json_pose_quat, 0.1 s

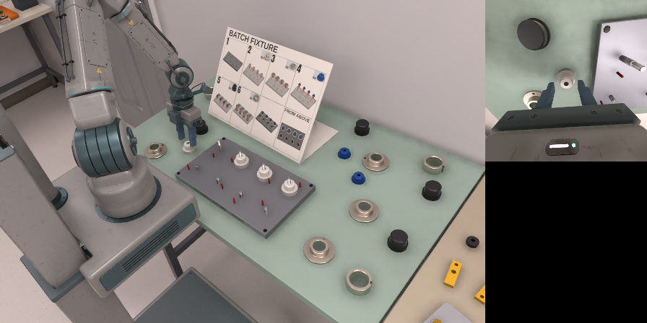R 353 148 47, -15 0 -99, 0 -100 0, 46. Base. Camera -169 -729 850, 47 56 -68, 68 -72 -12
{"arm": {"position": [0.353, 0.148, 0.047], "rotation": [0.001, 0.997, 0.001, -0.075], "gripper": 0.046}, "base": [0.000, 0.000, 0.000]}

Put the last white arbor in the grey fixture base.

{"arm": {"position": [0.353, 0.148, 0.032], "rotation": [0.001, 0.997, 0.001, -0.074]}}
